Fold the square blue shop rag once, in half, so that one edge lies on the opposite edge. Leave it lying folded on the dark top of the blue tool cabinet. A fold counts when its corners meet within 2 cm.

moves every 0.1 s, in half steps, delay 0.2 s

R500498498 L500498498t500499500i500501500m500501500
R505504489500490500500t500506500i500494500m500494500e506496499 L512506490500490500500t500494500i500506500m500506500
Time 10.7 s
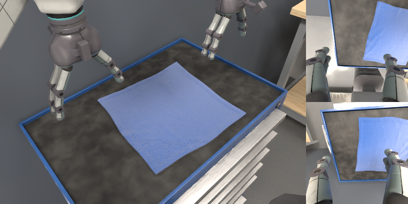C544 R545591401500600500425500434126t500425646i512574647m488574647e630573407 L464585348500600500575500566126t500575645i512426647m488426647e445552259

R511514476500472500500t500512500i500489500m500489500e521486497 L531518482500472500500t500488500i500512500m500512500
R521524462500454500500i500489500m500489500e530482494 L548530476500454500500t500488500i500512500m500512500
R525534452500444500500t500510499i500490499m500490499e534484493 L561538473500444500500t500490500i500511500m500511500
R526542446500438500500t500507500i500489500m500489500e530496494 L568546470500438500500t500493500i500511500m500511500
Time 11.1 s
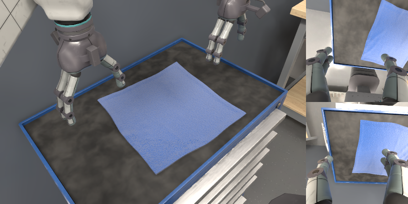C544 R546594398500600500435500424115t500433646i512565647m488565647e632571407 L468588346500600500565500576115t500567646i512435647m488435647e445552257

R524544446500436500500t500506500i500489500m500489500e523510497 L568548470500434500500t500495500i500511500m500511500
R524546448500434500500t500505500i500488500m500488500 L566552470500434500500t500495500i500511500m500511500
R521548451500434500500t500506500i500489500m500489500 L562556471500434498500t500494500i500511500m500511500
R520548455500436500500t500507500i500489500m500489500 L557556474500436498500t500493500i500511500m500511500
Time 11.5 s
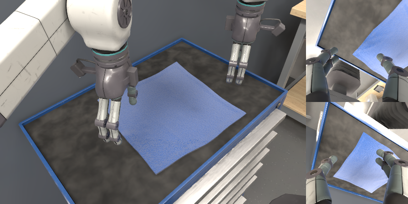C544 R551603386500600500476500403093t500442646i512553647m488553647e639570406 L482599340499600500524500597093t500558646i512448647m488448647e444553255

R520552455498434500500t500508500i500488500m500488500 L555562473500434500500t500492500i500511500m500511500e497508505
R516556463498436500500t500509500i500488500m500488500 L548568476500434500500t500491500i500512500m500512500e498506510
R515564470500436500500t500509500i500488500m500488500 L542576479500434500500t500491500i500512500m500512500
R509558479500444500500t500509500i500488500m500488500 L528568486500444498500t500491500i500512500m500512500
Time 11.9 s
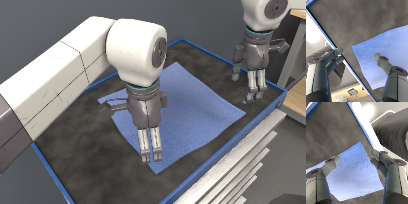C544 R555615377500600500524500403072t500450646i512539647m488539647e643575405 L494612334499600500477500597072t500549646i512460647m488460647e443555255

R505544489500458500500t500509500i500489500m500489500 L514554491500458498500t500491500i500511500m500511500
R501524496500474500500t500511500i500494500m500494500 L505532495500474500500t500489500i500506500m500506500
Rt500512500i500495500m500495500 Lt500488500i500505500m500505500
Rt500512500i500498500m500498500 Lt500487500
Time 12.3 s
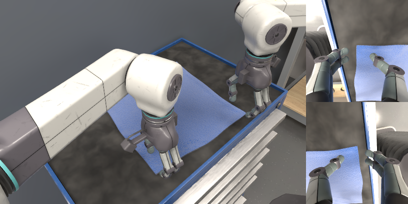C544 R557626374500600500557500418048t500461646i512526647m488526647e645579405 L499626332500600500443500582048t500539646i512474647m488474647e443558257

Rt500504499i500495499m500495499 Lt500496499i500505499m500505499
Rt500513496i500489497m500489497 Lt500487496i500511497m500511497
Rt500502500i500499500m500499500 Lt500496499i500502499m500502499
Rt500509498i500496499m500496499 Lt500498501i500497501m500497501
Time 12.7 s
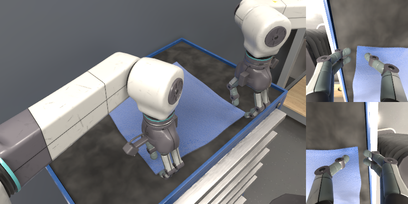C544 R557627374500600500559500419032t500472645i512522646m488522646e645580405 L499627332500600500441500581032t500527646i512478647m488478647e443559257

R501496496t500498501i500506501m500506501 L500496498t500503502
R501494496t500498501 Lt500502501i500496501m500496501
L501496496
hold
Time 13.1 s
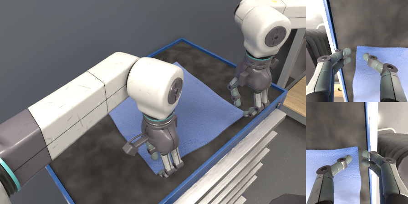C544 R557627374500600500559500419024t500479644i512520646m488520646e645579405 L499626332500600500441500581029t500524646i512478647m488478647e443559257

hold
R498500500 L500500500
R494510507 L494510507
R491520512 L491520514
R492526510 L491524512
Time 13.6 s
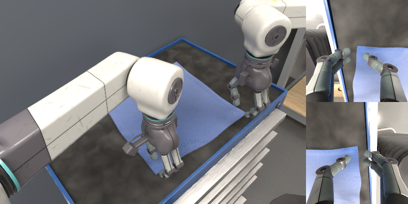C544 R557626374500600500559500419030t500476645i512523646m488523646e645579405 L499626332500600500441500581030t500524646i512477647m488477647e443559257

R495524505 L497524505
R500518500 L500518500
R502510498t500503500i500498500m500498500 L500510498t500496500i500504500m500504500
Rt500504499 L501506496t500496499i500504499m500504499
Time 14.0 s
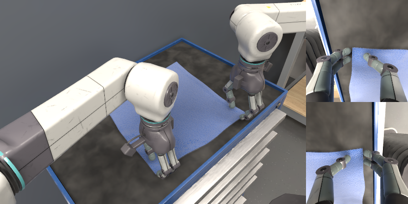C544 R555632376500600499559499419030t500476645i512523646m488523646e644581405 L497632335500600499441500581030t500524646i512477647m488477647e442561259

R500504498t500516495i500489497m500489497 L501504496t500487496i500510497m500510497
Rt500526488i500480493m500480493 Lt500498499i500502499m500502499
Rt500526487i500479492m500479492 L500502498t500492497i500506498m500506498
R501498496t500514494i500487496m500487496 Lt500489496i500510497m500510497
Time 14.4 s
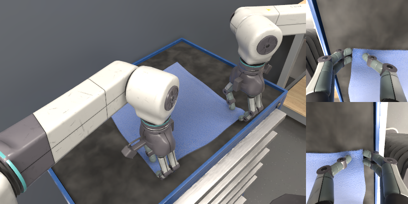C544 R555633377500600500559500419022t500480644i512520646m488520646e645582405 L497633335499600500441499581021t500520644i512482646m488482646e442562259

Rt500505499i500494499m500495499 Lt500492498i500508498m500508498
R501500496t500501502i500498501m500498501 L501500496t500496500i500504500m500504500
Rt500499502i500499501m500500501 L501500496t500501501i500500501m500502500
R502502498t500497503i500500501m500501501 L501502496t500502502i500498501m500502500
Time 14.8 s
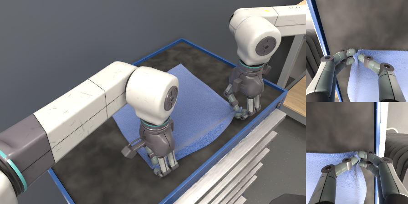C544 R555634377500600500559500419000t500493640i512510643m488510643e644582405 L497633335499600500441500581004t500510641i512490643m488487644e442562260

R500504498t500497503i500500501m500501501 Lt500503502i500498501m500501500
R500504498t500496503i500501501m500501501 L500502498t500504502i500498501
Ri500502501m500501501 Lt500502502i500499501
R500502498t500494503m500502501
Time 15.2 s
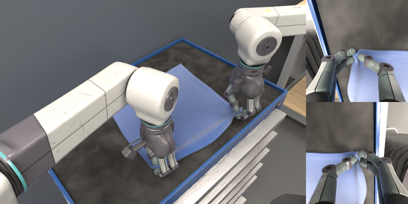C544 R555634376500600500559500419001t500492642i512511645m488511645e645582405 L497633334500600500441500581006t500511642i512489645m488487645e442562259

Rt500495503i500501501m500501501 Lt500498500i500503499m500504499
Rt500500501i500498500m500498500 Lt500489496i500511496m500512496
Rt500506498i500493498m500493498 Lt500480489i500519491m500520491
Rt500510496i500489496m500490496 Lt500479489i500517492m500520491
R500502498t500513494i500487495m500487495 Lt500481489i500517492m500519491
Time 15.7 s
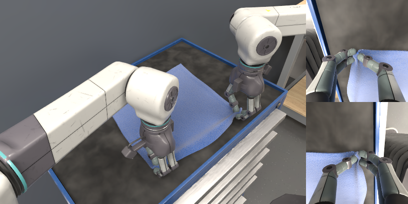C544 R555633376500600500559500419003t500492643i512512646m488512646e644582405 L497633335499600500441500581004t500510642i512490645m488487645e442562260

Rt500521487i500480490m500481490 Lt500480489i500517492
Rt500522487i500479490m500480490 Li500518492m500519491
Rt500522486 Lt500480488i500518491
Lm500520490
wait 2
R497478505 L493478503500498500500
R490452516 L485452513
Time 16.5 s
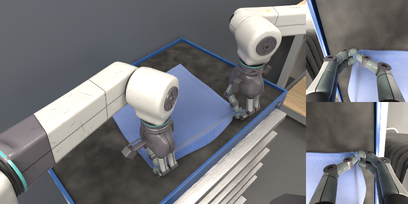C544 R555634376500600500559500419000t500494642i512509645m488509645e644582405 L497633335500600500441500581000t500506641i512493644m488491645e442562260

R479428532m500481490 L475428529i500518491
R468418542 L469416540
R457420554 L457418554
R449432564 L448434566
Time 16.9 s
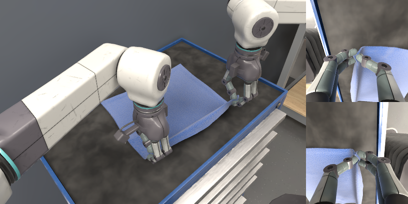C544 R552623382500600500559500419000t500494642i512509645m488508645e642580405 L493622339500600500440500580000t500506641i512493644m488491645e443559260

R442452577 L442456577e519488545
R436474584 L437480582e520496549
R436500584e444494504 L437506582e518508557
R439524583e446500502 L439528581e519522562
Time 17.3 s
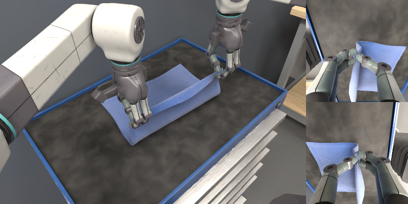C544 R541610397500600499559499419000t500494642i512509645m488508645e632575407 L482610355500600499440500580000t500506641i512493644m488492645e446555266

R439540579 L442542577e521530560
R443552571 L448552568t500479488e522536558
R455550554 L458548552e520530548
R472538535 L472536533
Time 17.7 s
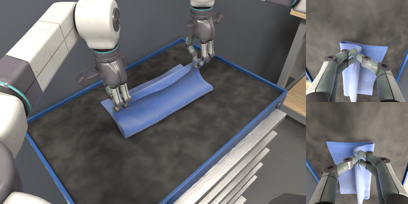C544 R527616415501600499559498419000t500494642i512509645m488508645e621575408 L470617372500600499440501580000t500506641i512493644m488492645e451558278

R489522514 L487520513m500520490
Li500519491
L501498496
Lt500479487
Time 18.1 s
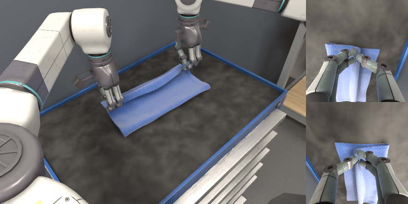C544 R522624422500600499559499419000t500494642i512509645m488508645e614578408 L465624379500600499440500580000t500506642i512493644m488491645e454563285

Li500519490m500521489
hold
hold
hold
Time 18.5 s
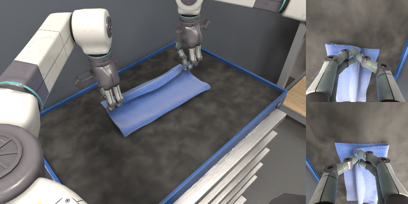C544 R522624422500600500559500419000t500494642i512509645m488508645e615578408 L465624379500600500440500580000t500506642i512493645m488492645e454563285

hold
R500496498
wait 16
R499510512 L497510516
R496524528 L493522533
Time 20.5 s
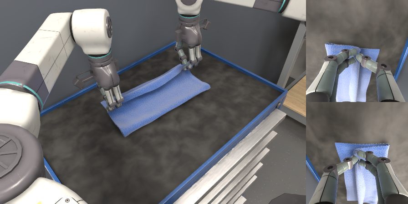C544 R522624422500600500559500419000t500494642i512508645m488508645e615578408 L465624379500600500440500580000t500506642i512493645m488492645e454563285

R495526530 L493526533
R497516522t500522487 L495516521
Rt500514492i500488494m500488494 L498506508t500487493i500511494m500513494
Rt500497500i500501499m500502499 Lt500503500i500497499m500499499
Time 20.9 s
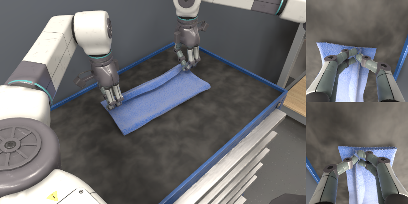C544 R521628426500600499559499419000t500494642i512508645m488508645e613579408 L463628385500600499441500580000t500506642i512493645m488492645e457566290

Rt500485503i500511501m500511501 Lt500515503i500487501m500489501
Rt500483504i500513502m500513502 Lt500517504i500486502m500487501
R498498498t500484503i500513502m500512502 Lt500516503i500487502m500488501
Rt500494501i500506501m500506501 Lt500506502i500494502m500494501
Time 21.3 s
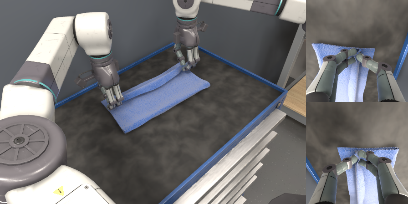C544 R521629428500600500559500419004t500490643i512511645m488511645e613579408 L463629386500600500440500580003t500509642i512490644m488489645e458567292

Ri500501500m500501500 Lt500501500i500499500m500499500
R500496500502500500500t500499500i500501500m500501500 L500496500502502500500t500501500i500499500m500498500
R492494510507500506500t500499500m500501500 L490494510507502506500m500499500
R482494525514500511500t500498500i500503500m500503500 L481494522514500509500t500503500i500497500m500497500
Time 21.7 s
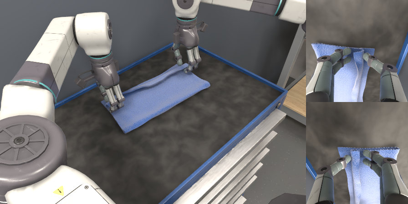C544 R521629428500600500559500419028t500477646i512522647m488522646e613579408 L463629386500600500440500580028t500523646i512478647m488478647e458567292

R477492532517500514500t500498500m500503500 L477492530518500512500i500497500
R475486531518500512500t500498500 L477484530517500514500t500502500i500497500m500497500
R481466520512500509500t500496500i500504500m500504500 L483464521512500509500t500504500i500496500m500496500
R490444506t500498500i500502500m500502500 L492442507t500503500i500497500m500497500
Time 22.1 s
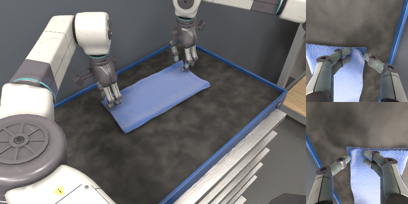C544 R518628433494599508559510420032t500475646i512524647m488524647e613579408 L460629391494599508441490580032t500525645i512476647m488476646e458566292

R505420489498500498500t500493500i500507500m500507500 L507422489498500498500t500507500i500493500m500493500
R518410473491500494500t500498500i500502500m500502500 L520412474491500494500t500502500i500498500m500498500
R530410457488500491500t500493500i500507500m500507500 L530414456488500491500t500507500i500493500m500493500
R541420444486500489500t500498500i500502500m500502500 L540422441486500489500t500502500i500498500m500498500
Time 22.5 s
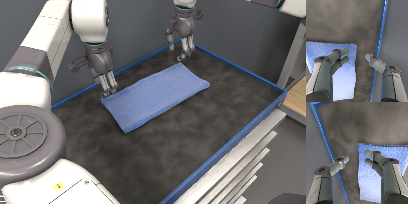C544 R516618435491599512558515420039t500472646i512527647m488527647e612575408 L458618394491599513442484580040t500529646i512472647m488472647e459561291

R550436431486500489500t500493500i500507500m500507500 L548434431486500491500t500507500i500492500m500492500
R552448432488500491500t500489500i500511500m500511500e525478499 L550446431488500491500t500510500i500489500m500489500
R535470454493500494500e515482499 L533468454t500510500
R515488481 L512488482
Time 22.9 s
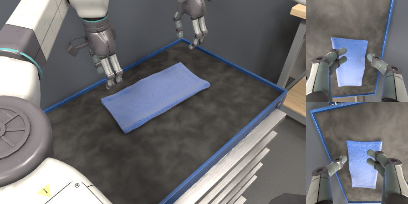C544 R524602424497600503559504419049t500466646i512532647m488532647e615569407 L466602383497600504441495581050t500534646i512467647m488467647e458554287

hold
L498500500
Rm500501500
hold
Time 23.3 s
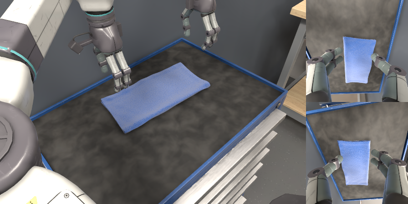C544 R528598419500600500559500419068t500456646i512542647m488542647e618567407 L470598377499600500441499581069t500544646i512458647m488458647e457552284

L504494493
R502494492
R501496494 L501496494
hold
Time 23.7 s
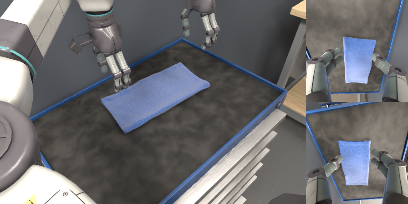C544 R528598419500600500559500419069t500456646i512542647m488543647e618567407 L470598377499600500441499581070t500544646i512457647m488457647e456552284

hold
hold
hold
hold
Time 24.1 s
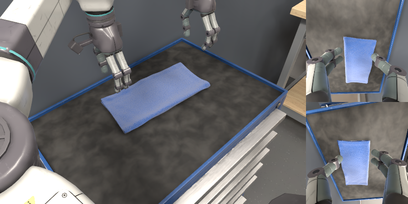C544 R528598418500600500559500419069t500456646i512542647m488543647e618567407 L470598377500600500441500581070t500544646i512457647m488457647e456552284

hold
hold
hold
hold
